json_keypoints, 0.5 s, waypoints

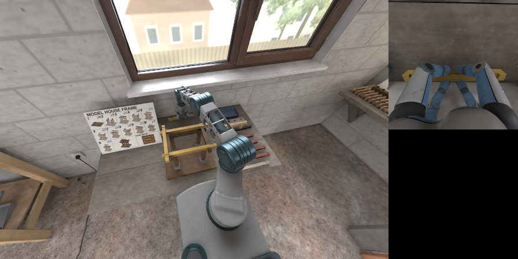R 771 53 52, 19 0 -98, 69 71 14, 25, tips 0 -22 157, 23 0 157, 0 22 157, -23 0 157. Base. Head -14 52. Camera 13 144 828, 60 -15 -78, -25 -97 0
{"arm": {"points": [747.3, 53.0, 170.0, 755.0, 36.9, 49.2, 786.4, 69.1, 55.5], "thumb": [0.0, -22.2, 157.3], "index": [23.4, 0.0, 156.8], "middle": [0.0, 22.2, 157.0], "ring": [-23.1, 0.0, 157.2]}, "base": [0.0, 0.0, 0.000], "head": [-0.251, 0.902]}

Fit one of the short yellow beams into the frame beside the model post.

{"arm": {"points": [637.3, 29.6, 327.8, 650.7, 18.7, 208.0, 671.9, 40.8, 212.4], "thumb": [0.0, -14.2, 153.8], "index": [13.2, -2.0, 152.0], "middle": [-1.0, 12.2, 153.0], "ring": [-11.1, -2.0, 152.2]}, "base": [0.1, 0.0, 0.000], "head": [-0.253, 0.901]}
